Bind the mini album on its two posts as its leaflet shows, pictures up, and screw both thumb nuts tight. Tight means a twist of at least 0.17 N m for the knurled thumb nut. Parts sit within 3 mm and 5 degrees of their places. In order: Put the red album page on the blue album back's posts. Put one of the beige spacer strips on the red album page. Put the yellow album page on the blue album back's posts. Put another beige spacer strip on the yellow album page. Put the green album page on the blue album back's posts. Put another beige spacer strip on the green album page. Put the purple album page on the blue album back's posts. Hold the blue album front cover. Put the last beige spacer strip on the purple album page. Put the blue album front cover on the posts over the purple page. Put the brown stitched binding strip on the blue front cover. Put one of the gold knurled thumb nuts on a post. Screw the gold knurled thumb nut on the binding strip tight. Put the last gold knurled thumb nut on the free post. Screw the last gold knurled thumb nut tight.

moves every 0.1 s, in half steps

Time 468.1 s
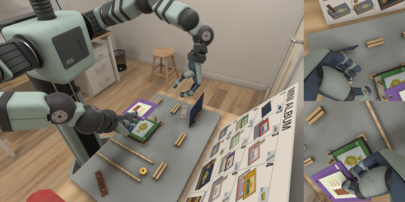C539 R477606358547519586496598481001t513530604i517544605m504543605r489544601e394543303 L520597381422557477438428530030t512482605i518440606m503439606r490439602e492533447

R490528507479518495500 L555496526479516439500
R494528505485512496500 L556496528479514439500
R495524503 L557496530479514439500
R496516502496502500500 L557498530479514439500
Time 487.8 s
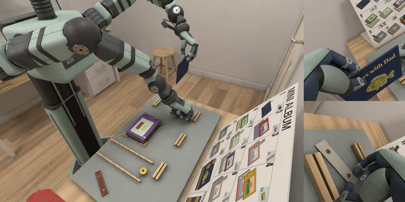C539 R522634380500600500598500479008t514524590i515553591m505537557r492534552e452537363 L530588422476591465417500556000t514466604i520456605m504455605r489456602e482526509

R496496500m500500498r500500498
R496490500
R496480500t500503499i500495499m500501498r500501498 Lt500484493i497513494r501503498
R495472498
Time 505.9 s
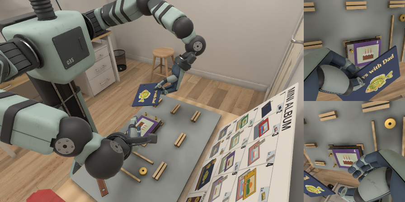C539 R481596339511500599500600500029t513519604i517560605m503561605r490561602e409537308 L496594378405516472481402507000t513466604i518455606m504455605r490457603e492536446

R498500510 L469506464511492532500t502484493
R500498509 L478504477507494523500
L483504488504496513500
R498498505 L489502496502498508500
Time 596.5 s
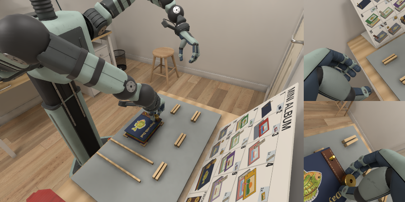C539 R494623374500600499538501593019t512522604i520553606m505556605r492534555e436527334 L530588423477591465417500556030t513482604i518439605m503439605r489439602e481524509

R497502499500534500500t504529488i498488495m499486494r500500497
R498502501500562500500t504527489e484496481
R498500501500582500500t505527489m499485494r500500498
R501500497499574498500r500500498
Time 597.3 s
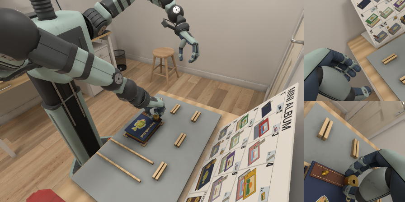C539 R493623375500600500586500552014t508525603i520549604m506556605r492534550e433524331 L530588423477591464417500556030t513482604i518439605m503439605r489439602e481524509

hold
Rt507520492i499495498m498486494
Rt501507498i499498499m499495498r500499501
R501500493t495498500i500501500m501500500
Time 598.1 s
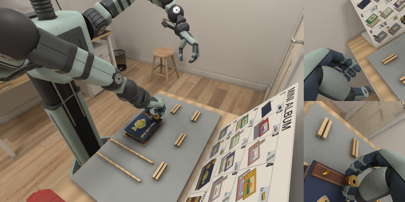C539 R494623374500600500586500551018t510524604i520550604m507558606r492534549e433524331 L530588423477591465417500556030t513482604i518439605m503439605r489439602e481524509

Rt499492500i500510501m499507500r500500502
Rt501491500i500512501m499505499r500500504
Rt503494501i500510501m499502500r500500504
Rt503499501i500503501m500499500r500500504
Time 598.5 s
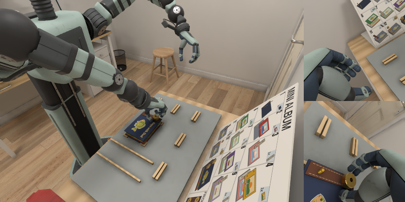C539 R494623374500600500586500551035t510515604i520563605m506564605r492533553e433524331 L530588423477591465417500556030t513482604i518439605m503439605r489439602e481524509

R496496502
R496490502m500499500
R498482496t501501500
R498476487500498500500
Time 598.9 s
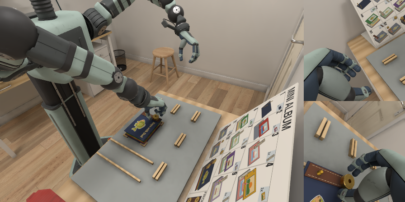C539 R494621374500600500586500551034t512516605i520562606m506563605r492533555e432523331 L530588423477591465417500556030t513482604i518439605m503439605r489439602e481524509

R497468472500496500500t501499500i500501500m500501500
R493462450500492500500
R488464426500490500500
R483468402500486500500
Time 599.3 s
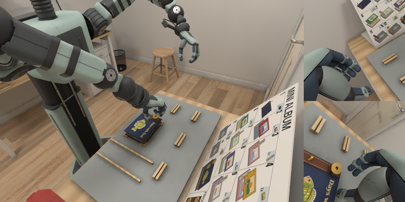C539 R493614364500600499583500556035t513515605i520563606m506564606r492533555e425519327 L530588423477591465417500556030t513482604i518439605m503439605r489439602e481524509

R483474388500484500500
R486482380500482500500
R485490378500482500500
R484496376500484500500e474528466
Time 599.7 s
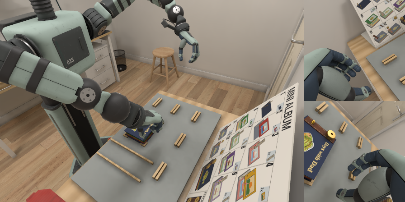C539 R490610340500600500575500566035t513515605i520563606m506564606r492533555e415520319 L530588423477591465417500556030t513482604i518439605m503439605r489439602e481524509

R484496372500484500500
R482494373501484502500
R483498379500482500500
R485508383500482500500
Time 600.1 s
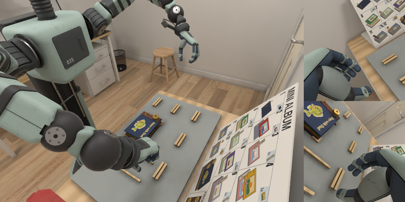C539 R487609313500600500567500575035t513515605i520563606m506564606r492533555e412527313 L530588423477591465417500556030t513482604i518439605m503439605r489439602e481524509

R486518389498484501500
R485526398498486501500
R488530417500488500500
R486530436500492500500
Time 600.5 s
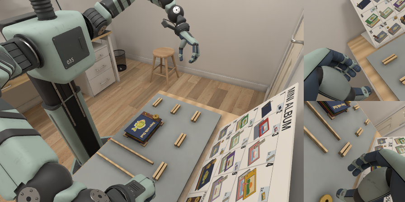C539 R484615291500600500558500581035t513515605i520563606m506564606r492533555e417542311 L530588423477591465417500556030t513482604i518439605m503439605r489439602e481524509

R490524461500494500500
R491518482
R494510496
R496502502
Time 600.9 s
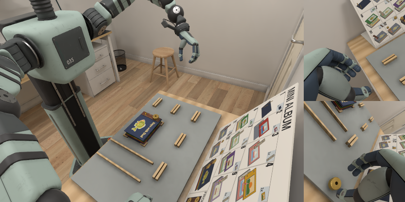C539 R482619285500600500556500583035t513515605i520563606m506564606r492533555e419552311 L530588422477591465417500556030t513482604i518439605m503439605r489439602e481524509

hold
hold
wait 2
R498498505
hold
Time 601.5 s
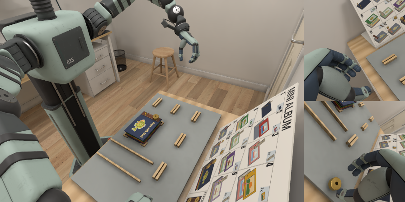C539 R482619286500600500556500583035t513515605i520563606m506564606r492533555e419552311 L530588423477591465417500556030t513482604i518439605m503439605r489439602e481524509

hold
hold
R498506505
R497516508499500498500
R499526507
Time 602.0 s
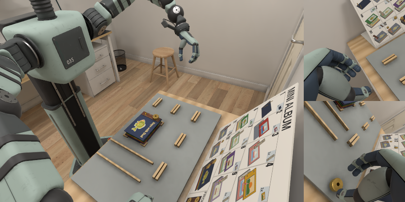C539 R483622287500600500556500583035t513515605i520563606m506564606r492533555e419552311 L530588423477591465417500556030t513482604i518439605m503439605r489439602e481524509

R498532505
R499532503
R496526502
R496520502
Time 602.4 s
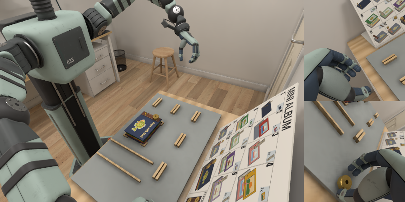C539 R483628286500600500556500583035t513515605i520563606m506564606r492533555e420558312 L530588422477591465417500556030t513482604i518439605m503439605r489439602e481524509

R497514504
R497506504
hold
hold
Rt500503500i500497500m500498500
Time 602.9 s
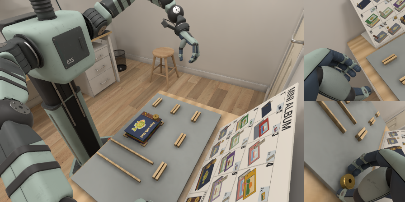C539 R483630286500600500556500583035t513515605i520563606m506564605r492533555e421560312 L530588423477591465417500556030t513482604i518439605m503439605r489439602e481524509

Rt500506500i500494500m500495500
Rm500495500
Rt500505500i500494500m500494500
Rt500505500i500494500m500494500
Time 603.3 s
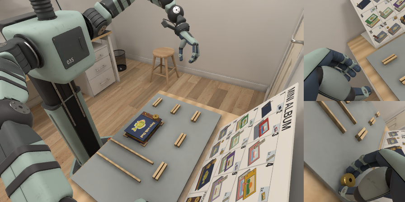C539 R483630286500600500556500583023t513521605i520556606m506557606r492533555e421560312 L530588423477591465417500556030t513482604i518439605m503439605r489439602e481524509

Rt500505500i500494500m500494500
Rt500501500i500498500m500494500
Rt500505499i499497499m500498499
Rt500511497i499495498m499497498r500501499
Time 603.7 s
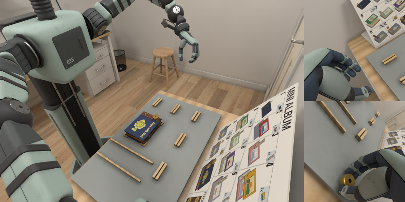C539 R483630287500600500556500583020t513521605i520554606m506554606r492533555e421560312 L530588423477591465417500556030t513482604i518439605m503439605r489439602e481524509

Rt501517495i499493498m499495497r500500497
R497494504i499492498
R498490505t501516495i499491497m500493497r500500498
R496484515499492498500t501515496m500492497r500500498
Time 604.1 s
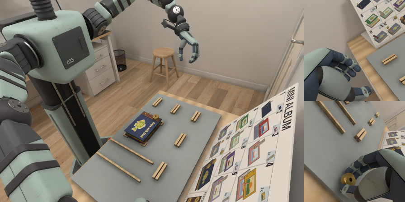C539 R483629287500600500555500583017t513524604i521553606m505554605r492534552e421559312 L530588422477591465417500556030t513482604i518439605m503439605r489439602e481524509

R496478529497484499500i498491497r500500498
R497474548498472501500r500500498
R496474569500460500500
R495480589500446500500m500493498r500500498
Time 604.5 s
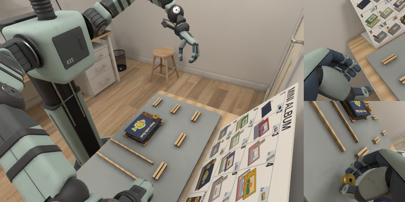C539 R483624298501600499534501594017t513523605i520553605m505554605r492534550e421550313 L530588423477591465417500556030t513482604i518439605m503439605r489439602e481524509

R494484606500438500500
R497486615501436502500
R499486621501434502500m500493497r500501499
R500482623501434502500
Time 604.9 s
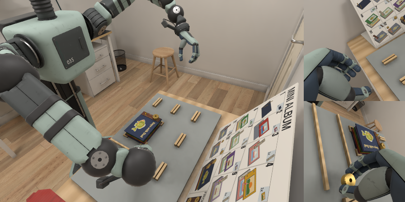C539 R483622322501600499487501599017t513523605i520553605m505554605r492534548e430540321 L530588423477591465417500556030t513482604i518439605m503439605r489439602e481524509

R500478623500434500500
R498478619500434500500
R497482617500434500500r500501499
R496486614500434500500
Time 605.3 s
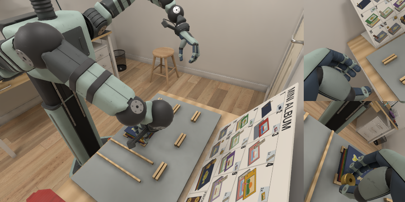C539 R484618347501600499443501582017t513523605i520553605m505554605r492535547e440532337 L530588423477591465417500556030t513482604i518439605m503439605r489439602e481524509

R496488614501434502500
R497488615501434502500e532488593
R497488611500436500500e526490594
R494494597500444500500
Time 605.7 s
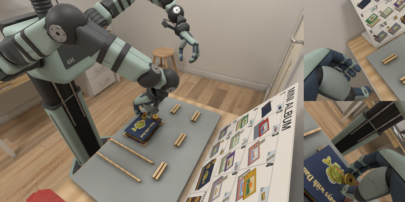C539 R484616371500600499411501546017t513523605i520553605m505554605r492536547e448528357 L530588423477591465417500556030t513482604i518439605m503439605r489439602e481524509

R496502578500452500500
R498508555500466500500
R497512535500478500500
R498512514500490500500
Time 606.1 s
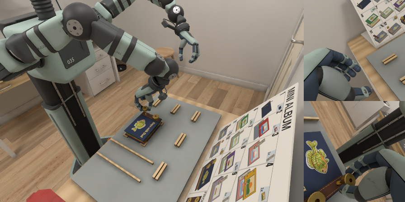C539 R484618382500600499403500525017t513523605i520553605m505554605r492536547e450530370 L530588423477591465417500556030t513482604i518439605m503439605r489439602e481524509

R497512504
R497506499
hold
hold
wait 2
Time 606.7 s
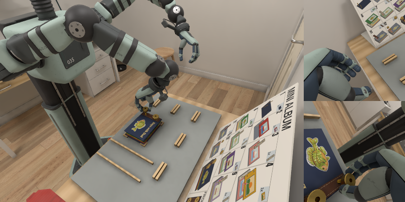C539 R484619382500600499403500525017t513523605i520553605m505554605r492536547e451531371 L530588423477591465417500556030t513482604i518439605m503439605r489439602e481524509

R496500495
hold
hold
R496498497
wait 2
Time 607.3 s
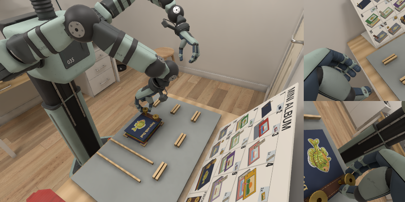C539 R484619381500600499403500525017t513523605i520553605m505554605r492536547e451531370 L530588423477591465417500556030t513482604i518439605m503439605r489439602e481524509

R496502497
R496506497502498499500
R496508497
R497508499
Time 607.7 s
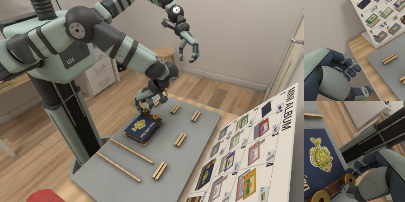C539 R484620381500600500403500524017t513523605i520553605m505554605r492536547e451532370 L530588423477591465417500556030t513482604i518439605m503439605r489439602e481524509

R496508500
R496508500
R496506500
R497504499
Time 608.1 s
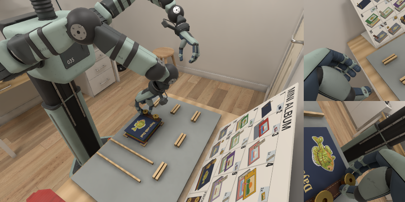C539 R484622381500600500403500524017t513523605i520553605m505553605r492536547e452533371 L530588423477591465417500556030t513482604i518439605m503439605r489439602e481524509

hold
hold
hold
R497502499500510500500
R497500499500522500500
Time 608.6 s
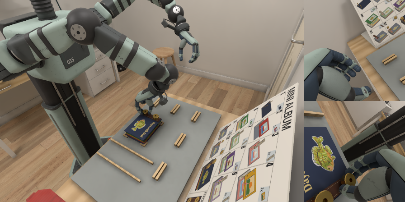C539 R484622381500600500403500526017t513523605i520553605m505553605r492536547e452533370 L530588423477591465417500556030t513482604i518439605m503439605r489439602e481524509

R497500499502542499500
R498500501502560499500
R498500501500578500500
R498500501500588500500
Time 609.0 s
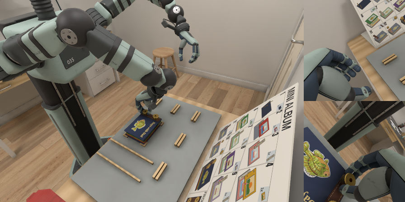C539 R484622381500600500421500562017t513523605i520553605m505553605r492536547e449531360 L530588423477591465417500556030t513482604i518439605m503439605r489439602e481524509

R498500501502592499500
R498500501502592499500
R500500500500590500500
R500502500500590500500e465480443
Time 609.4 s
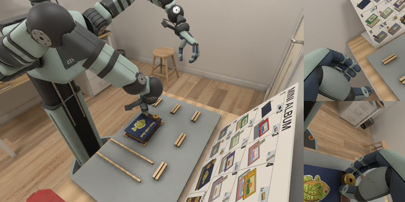C539 R484622381500600500477500597017t513523605i520553605m505553605r492536547e443525347 L530588423477591465417500556030t513482604i518439605m503439605r489439602e481524509

R500502500502590499500
R500500500502592499500
R502500499500592500500
R502500499500592500500
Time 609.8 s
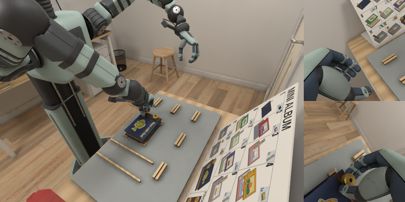C539 R484622381500600500543500590017t513523605i520553605m505553605r492536547e435520339 L530588423477591465417500556030t513482604i518439605m503439605r489439602e481524509

R504500498499590498500
R504500498499592498500
R503500496499590498500
R501500497502592499500
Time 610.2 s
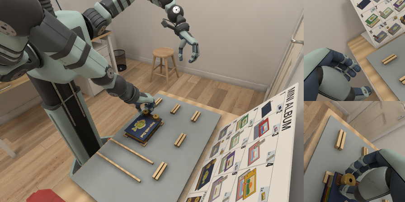C539 R484622381500600500589500545017t513523605i520553605m505553605r492536547e434515342 L530588423477591465417500556030t513482604i518439605m503439605r489439602e481524509

R501502497500590500500e525488570
R499502498500590500500e533508562
R498500496499590498500i499493498m500494498e538520564
R498500496499592498500
